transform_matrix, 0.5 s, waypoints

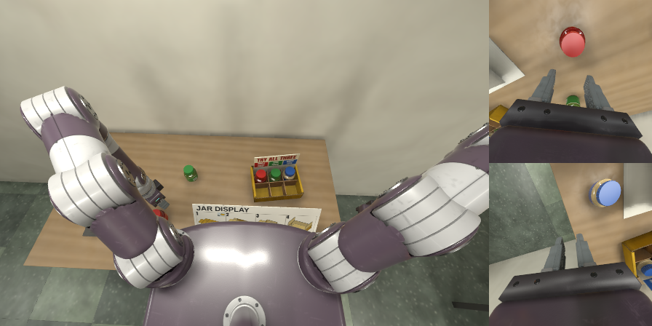R 207 -412 160, 0 0 -100, 16 99 0, 24. L 283 345 133, 5 -1 -100, 61 79 3, 55. Base. Camera 9 1 911, 51 1 -86, 3 -100 0
right matrix: -0.987 0.158 0.001 0.207 0.158 0.987 0.000 -0.412 -0.001 0.000 -1.000 0.160; gripper: 0.024
left matrix: -0.792 0.608 0.053 0.283 0.609 0.793 -0.007 0.345 -0.047 0.027 -0.999 0.133; gripper: 0.055
base: 0.000 0.000 0.000

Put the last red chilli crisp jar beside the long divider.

right matrix: -0.987 0.158 0.000 0.207 0.158 0.987 0.000 -0.412 0.000 0.000 -1.000 0.161
left matrix: -0.755 0.655 0.007 0.241 0.655 0.755 -0.001 0.373 -0.006 0.004 -1.000 0.105
